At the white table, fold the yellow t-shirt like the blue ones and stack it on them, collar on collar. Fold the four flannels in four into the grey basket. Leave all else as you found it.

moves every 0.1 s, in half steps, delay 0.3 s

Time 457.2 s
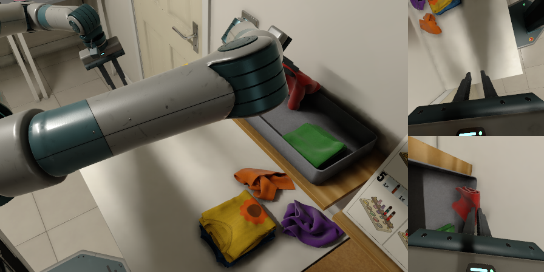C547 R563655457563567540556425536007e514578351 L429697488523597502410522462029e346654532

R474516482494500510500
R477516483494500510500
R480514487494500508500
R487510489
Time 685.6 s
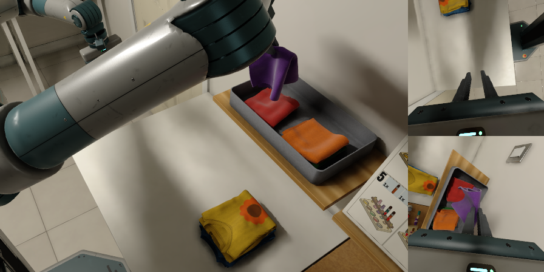C547 R546631449547582532547446570009e506556345 L429697488523597491417515446029e341641537

R527510507519516493500
R525512508519514495500
R525512508517514495500
R523510508517512495500
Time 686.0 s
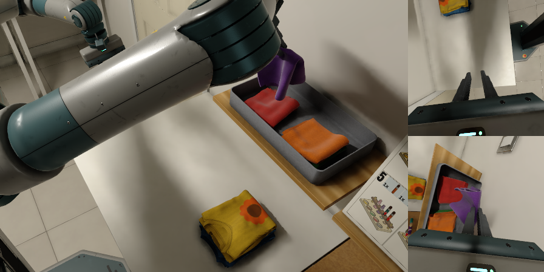C547 R552633452554576537551436557009e507559344 L429697488523597491417515446029e341641537

R521510509517512493500e507518512
R519510507515512494500
R519508507515510494500
R516508506513510494500
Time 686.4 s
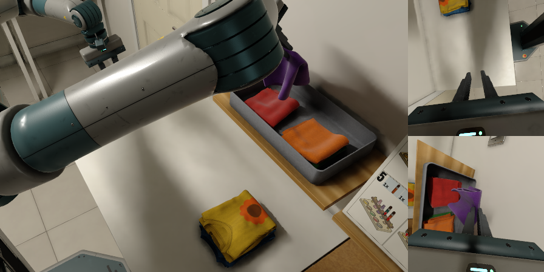C547 R556636453558571539554430547008e509563345 L429697488523597491417515446029e341641537

R516508504513510494500
hold
hold
hold
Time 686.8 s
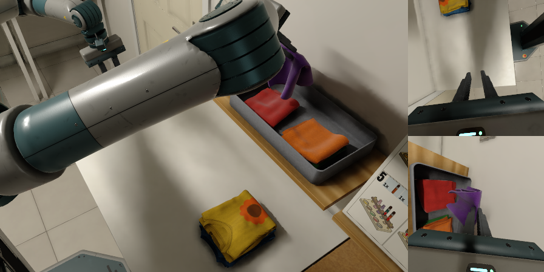C547 R559638455563566541554425537008e510565346 L429697488523597491417515446029e341641537

R499498498502500499500
hold
hold
hold
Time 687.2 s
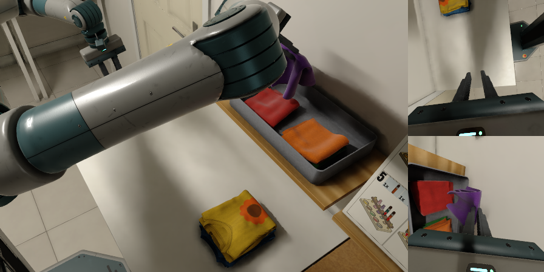C547 R560638455564564542554423535008e511566347 L429697488523597491417515446029e341641537

hold
hold
hold
hold
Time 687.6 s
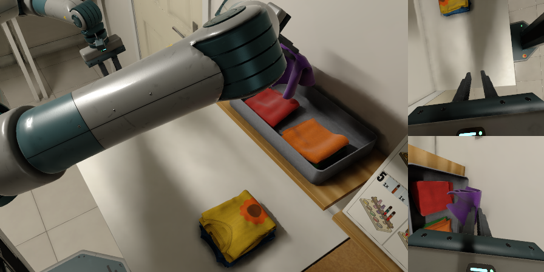C547 R560638456564564542554423535008e511566347 L429697488523597491417515446029e341641537

hold
hold
hold
hold
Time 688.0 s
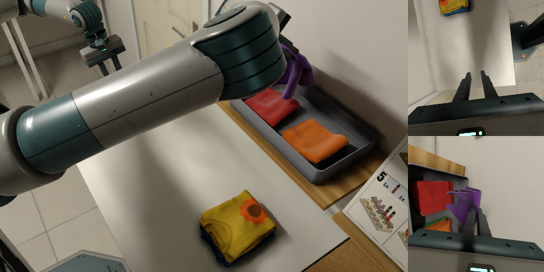C547 R560638456564564542554423535008e511566347 L429697488523597491417515446029e341641537

hold
hold
hold
hold
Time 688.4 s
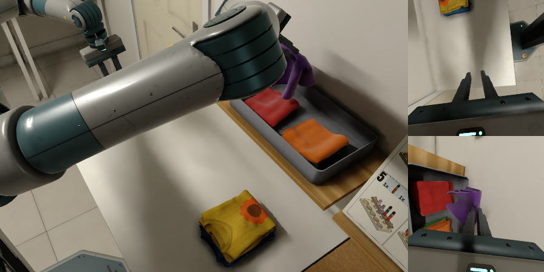C547 R560638456564564542554423535008e511566347 L429697488523597491417515446029e341641537

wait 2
R504500501
R512502507
R520506513501500498500
R525510516503500497500
R529514517
